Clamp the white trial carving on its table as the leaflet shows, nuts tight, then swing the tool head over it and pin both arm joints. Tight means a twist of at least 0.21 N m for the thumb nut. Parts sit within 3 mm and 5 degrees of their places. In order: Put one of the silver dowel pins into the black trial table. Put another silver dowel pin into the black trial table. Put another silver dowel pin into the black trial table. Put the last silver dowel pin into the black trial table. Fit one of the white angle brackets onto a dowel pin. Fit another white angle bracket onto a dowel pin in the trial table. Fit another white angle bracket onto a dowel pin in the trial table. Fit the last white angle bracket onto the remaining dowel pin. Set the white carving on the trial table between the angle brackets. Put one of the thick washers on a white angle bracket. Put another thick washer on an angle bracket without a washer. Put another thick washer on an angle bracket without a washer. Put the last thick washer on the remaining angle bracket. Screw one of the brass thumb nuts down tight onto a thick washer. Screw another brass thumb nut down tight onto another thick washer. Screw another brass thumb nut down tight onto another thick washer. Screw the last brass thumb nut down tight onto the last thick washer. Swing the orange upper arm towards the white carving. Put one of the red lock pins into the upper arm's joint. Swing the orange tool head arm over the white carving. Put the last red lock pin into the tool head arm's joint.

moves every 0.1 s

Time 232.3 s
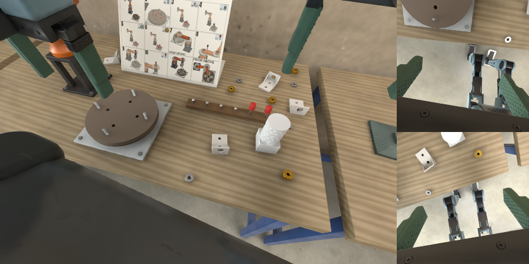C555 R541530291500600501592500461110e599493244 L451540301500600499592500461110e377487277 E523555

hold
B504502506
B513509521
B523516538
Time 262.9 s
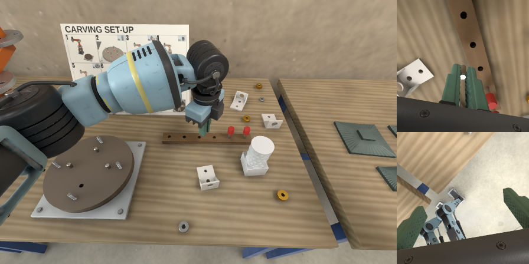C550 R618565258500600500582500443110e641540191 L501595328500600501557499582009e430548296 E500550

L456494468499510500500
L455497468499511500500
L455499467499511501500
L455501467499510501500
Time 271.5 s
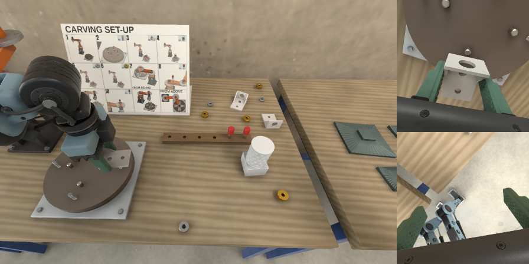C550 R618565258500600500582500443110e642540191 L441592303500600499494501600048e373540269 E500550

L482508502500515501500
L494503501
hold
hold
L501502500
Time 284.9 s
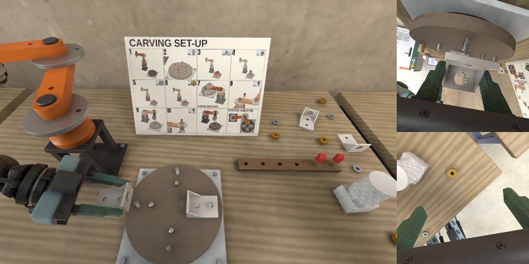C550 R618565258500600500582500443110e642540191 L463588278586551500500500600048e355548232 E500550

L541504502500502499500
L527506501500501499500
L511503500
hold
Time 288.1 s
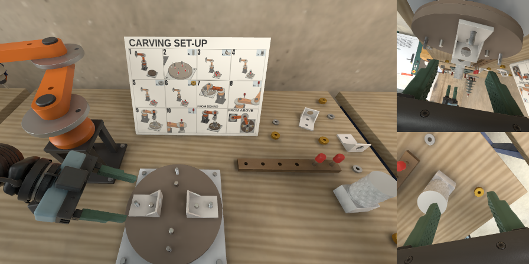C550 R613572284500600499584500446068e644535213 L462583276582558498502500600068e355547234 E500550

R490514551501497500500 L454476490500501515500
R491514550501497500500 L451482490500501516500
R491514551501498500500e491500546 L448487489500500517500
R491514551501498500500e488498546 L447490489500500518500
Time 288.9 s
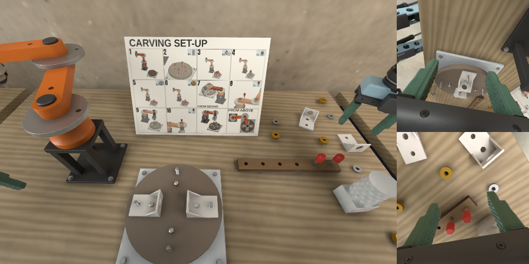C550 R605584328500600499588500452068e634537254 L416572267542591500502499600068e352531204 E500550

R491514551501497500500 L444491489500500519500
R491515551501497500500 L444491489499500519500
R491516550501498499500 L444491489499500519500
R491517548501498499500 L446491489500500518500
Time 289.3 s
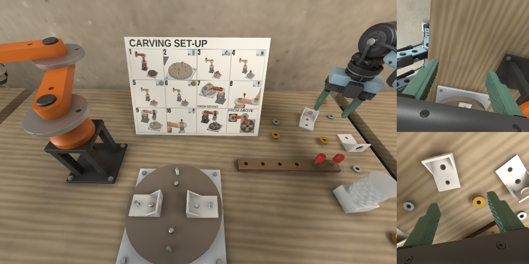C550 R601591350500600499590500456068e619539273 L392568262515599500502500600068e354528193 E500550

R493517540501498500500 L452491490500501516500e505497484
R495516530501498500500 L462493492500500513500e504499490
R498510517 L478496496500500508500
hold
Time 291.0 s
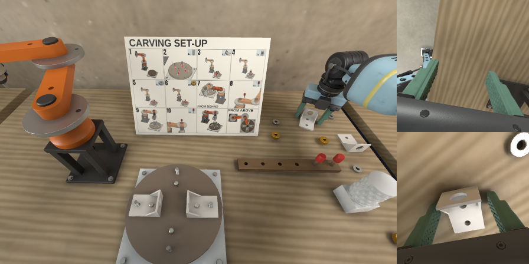C550 R599612360500600501589501455068e605549283 L379565260500600500502500600068e356526187 E500550

hold
R500500500500500500460
R500500500500500500460
R500500500500500500460
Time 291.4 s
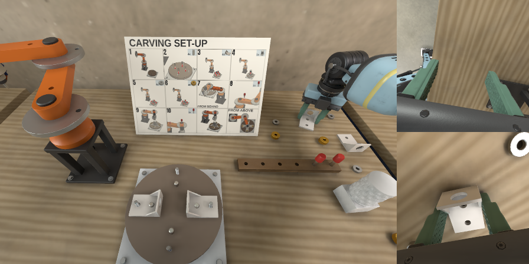C550 R599612360500600501589501455048e605549283 L379565260500600500502500600068e356526187 E500550

R500500500500500499460
R500500500500500499490
R500500500500500500490
R498492498500500500490
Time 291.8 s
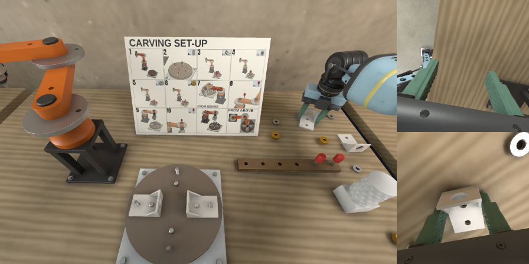C550 R599612360500600501589500455048e605549283 L379565260500600500502500600068e356526187 E500550

R493477495
R484467488500498500500
R472469478500497501500
R465475470499496501500e520487486
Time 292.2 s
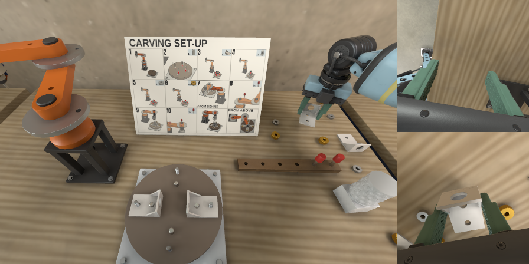C550 R590599353500600501591500458048e611544279 L379565260500600500502500600068e356526187 E500550

R461481467499495500500
R458486466499495500500
R458490465499495501500
R458492465499495501500
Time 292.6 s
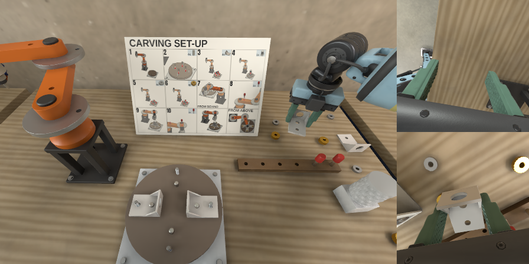C550 R573594338500600501594500465048e617541275 L379565260500600500502500600068e356526187 E500550

R458493465500495500500
R457492465500496500500
R457492465499496501500
R457493465499495501500e491496508
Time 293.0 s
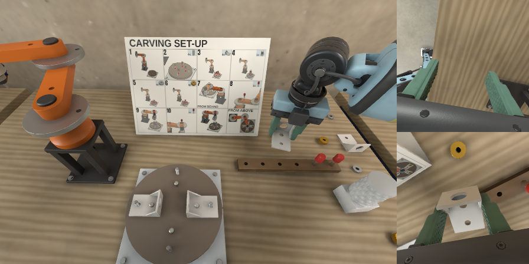C550 R554591323500600501596500471048e616541275 L379565260500600500502500600068e356526187 E500550

R457493465499495500500e489495510
R458493465499495500500e484496513
R458492466500495500500
R458492466500495500500
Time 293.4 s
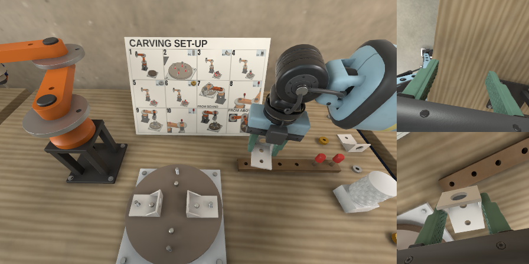C550 R536588307501600501598500479048e610539281 L379565260500600500502500600068e356526187 E500550

R458493465499495501500
R458493465499495501500
R458493466500495500500
R458493466500495500500e461493518
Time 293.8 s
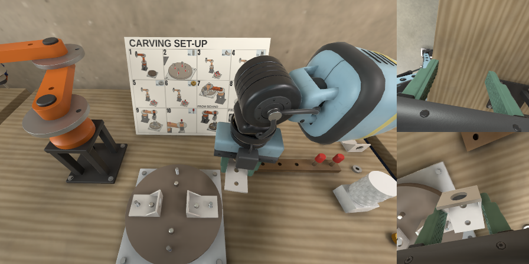C550 R517585292501600501599500486048e596538289 L379565260500600500502500600068e356526187 E500550

R458492465499495500500e459491516
R459493465499495500500
R458495466500495501500
R459500466500496501500
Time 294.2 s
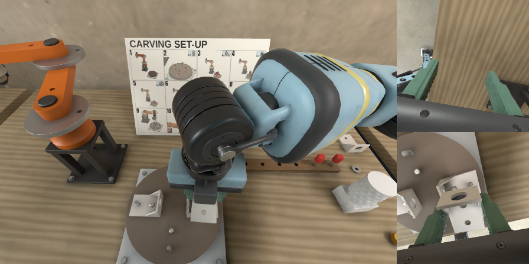C550 R499584277500600501600500493048e576536295 L379566260500600500502500600068e356526188 E500550

R459504466500496500500
R465511470500496500500
R475520479500497501500
R487519489499498501500
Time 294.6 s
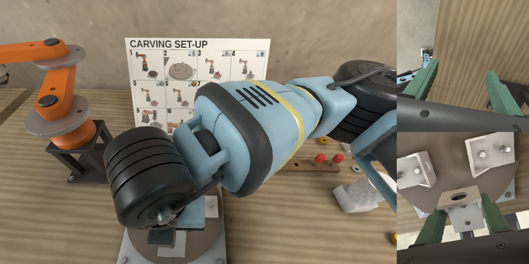C550 R486590266500600501600500498048e557538297 L379566260500600500502500600068e356526188 E500550

R496509496
hold
R500500500
hold
R499502502
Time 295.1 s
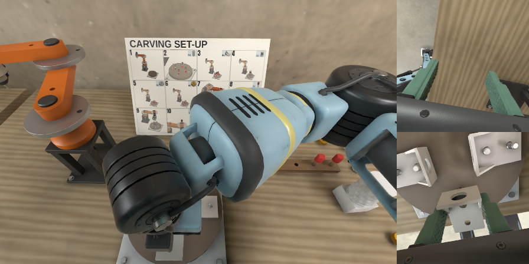C550 R485592265500600500600500499048e556540296 L379566260500600500502500600068e356526187 E500550

R497506504501500500500
R496508504
R498506502
R500505501
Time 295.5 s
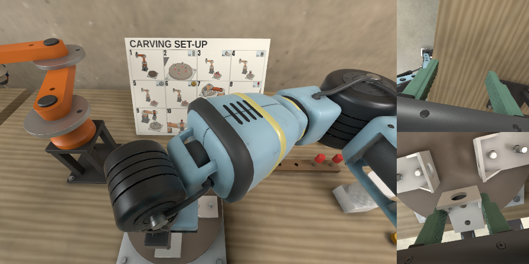C550 R484595266500600501600500499048e555541296 L379566260500600500502500600068e356526187 E500550

R500508500
R500513500
R500516500
R500513500
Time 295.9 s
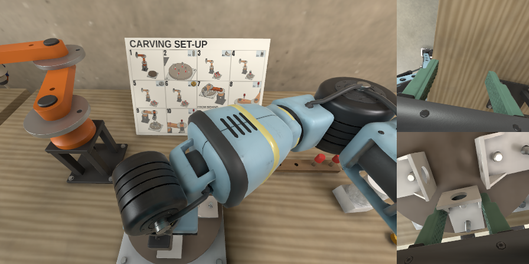C550 R484601266500600501600500499048e555544296 L379566260500600500502500600068e356526187 E500550

hold
R500501500
hold
hold
R500502500500500500520
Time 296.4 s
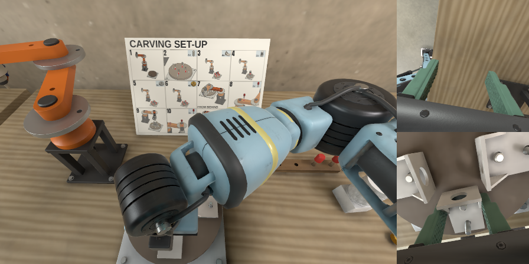C550 R484601266500600501600500499048e555545296 L379566260500600500502500600068e356526188 E500550

hold
hold
hold
R500493500
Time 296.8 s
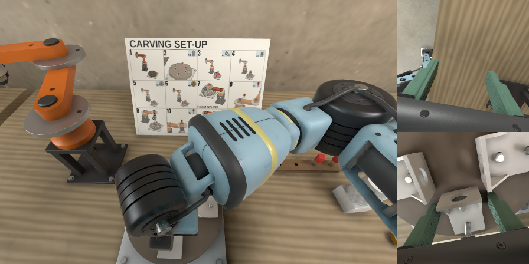C550 R484601266500600501600500499068e555545296 L379566260500600500502500600068e356526187 E500550

R500482500
R502475501500501500500e502482502
R505472502500503500500
R515474507500510500500
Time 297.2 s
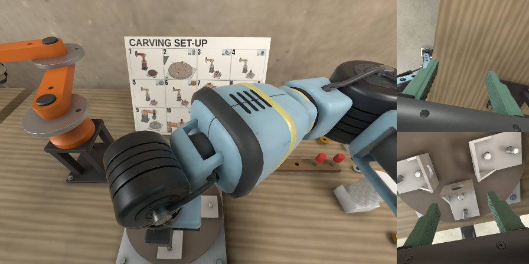C550 R486589267500600501600500495068e556538296 L379565260500600500502500600068e356526187 E500550

R531481515500520500500
R543489520500527500500
R548494522500530500500
R548496522500531500500
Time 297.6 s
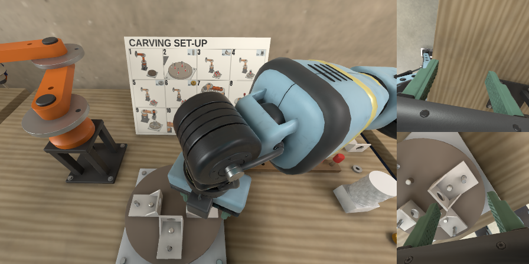C550 R504585276500600501589501455068e576535295 L379565260500600500502500600068e356526187 E500550

R548498522500531499500
R548500522500531499500
R547501522500530500500e552497477
R547500522500530500500e549498474
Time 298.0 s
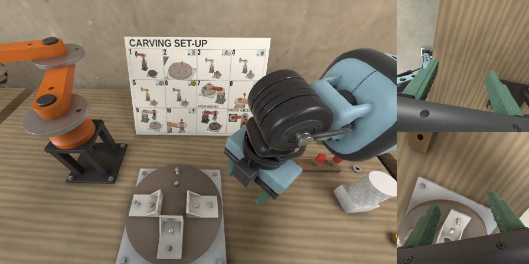C550 R525585286500600501559501419068e600536287 L379565260500600500502500600068e356526187 E500550

R548500522500530500500e546500471
R548500522499531500500
R548500522500531499500
R548500522500530499500
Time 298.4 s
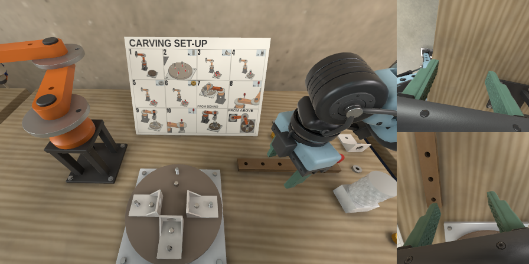C550 R547585295500600501516501401068e618536274 L379565260500600500502500600068e356526187 E500550

R548500522500530500500
R547501522500530500500
R547501522500530499500
R548500522500530499500e515497478
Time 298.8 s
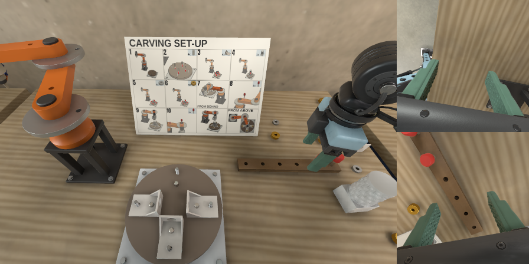C550 R568585305500600500469500405068e629537261 L379565260500600500502500600068e356526187 E500550

R548500523500531500500
R547500523501531500500
R547500522500530499500
R548500522500530499500
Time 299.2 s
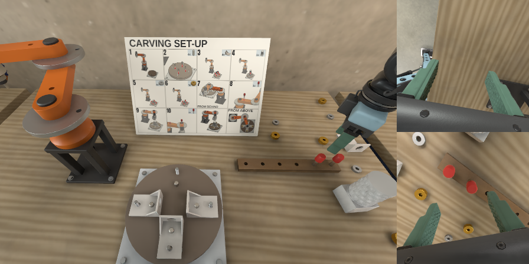C550 R589585315500600500429500429068e634537254 L379565260500600500502500600068e356526187 E500550

R548501522500530500500
R547502522501530500500
R547504522501530499500
R546510521500530499500e499498502
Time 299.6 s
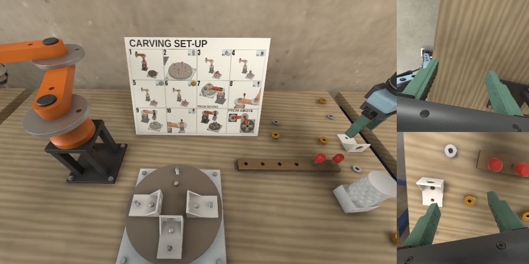C550 R610586325500600500405500469068e635538252 L379565260500600500502500600068e356526187 E500550

R544517520500529500500e497501506
R536522517500523499500
R523527511500514499500
R511523506501507499500
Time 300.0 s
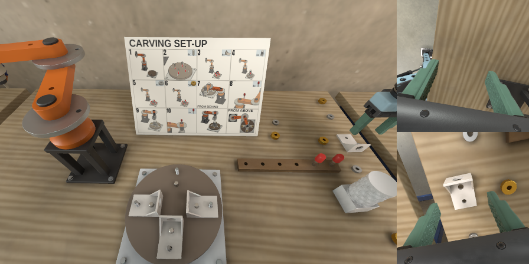C550 R624596331500600499400500499068e633539254 L379565260500600500502500600068e356526187 E500550

R503511502
R500502501
hold
hold
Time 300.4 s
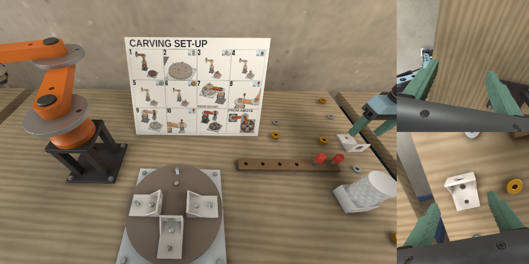C550 R624598331500600501400500500068e633540254 L379565260500600500502500600068e356526187 E500550

R499511498
R499521497500499501500
R499524497
R500522499
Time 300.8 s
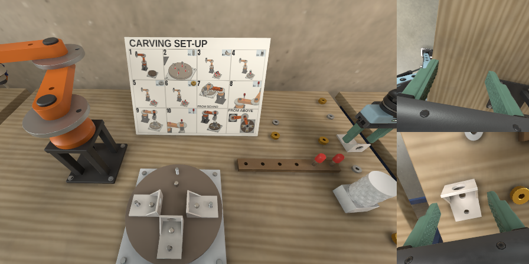C550 R624606330499600500400499499068e634543254 L379565260500600500502500600068e356526187 E500550

R500521500
R500518500
R500510500
R500504500
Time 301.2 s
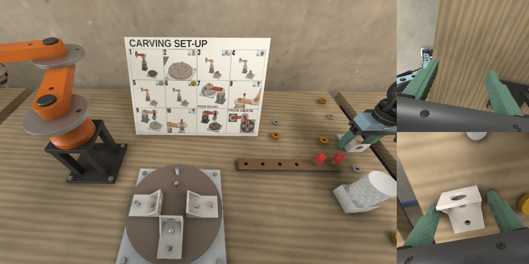C550 R624612331499600500400499499068e633545254 L379565260500600500502500600068e356526187 E500550

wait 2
R500499500500500500460
R500499500500500500460
R500500500500500500460
hold
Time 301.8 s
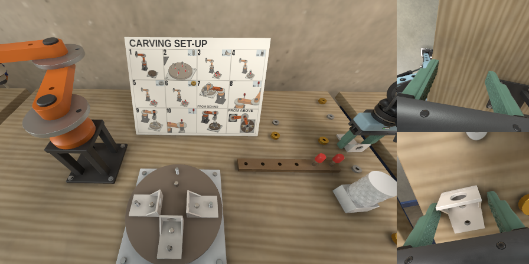C550 R624612331499600501400499499068e633545254 L379565260500600500502500600068e356526187 E500550

hold
hold
R500500500500500500460
R500500500500500500490
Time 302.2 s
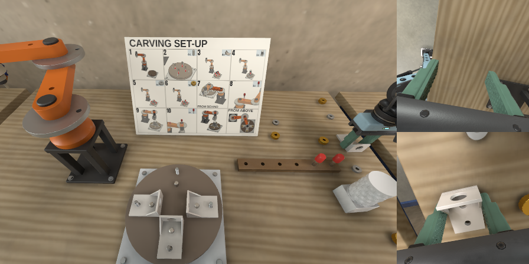C550 R624612331499600501400499499048e633545254 L379565260500600500502500600068e356526187 E500550

R499497500500500500490
R493486500500500500490
R484474500
R469472500
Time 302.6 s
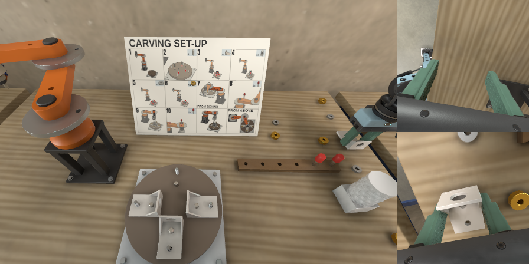C550 R620607330499600501400499499048e633544254 L379565260500600500502500600068e356526187 E500550

R457477499e496491509
R450484498
R448488498
R448491498
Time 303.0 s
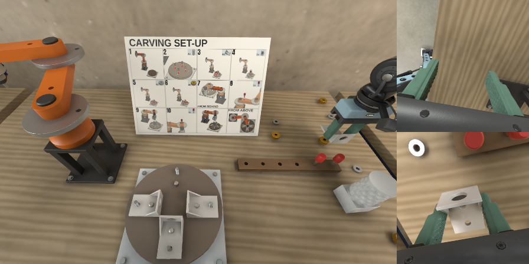C550 R600599329500600501400500499048e631541258 L379565260500600500502500600068e356526187 E500550

R448493499
R447494498500501500500
R447494497e483497521
R447494496e481496522
